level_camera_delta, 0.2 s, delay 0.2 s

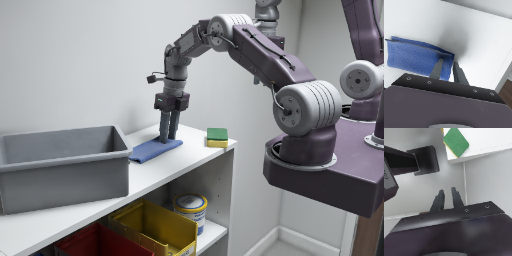R 231 316 1333, 0 100 0, -82 0 57, 22. L -65 483 1239, -12 99 -4, 60 10 79, 31. Camera 499, 1 34 94, 100 -3 0

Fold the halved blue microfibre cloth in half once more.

R500500500 L500503500500500500494
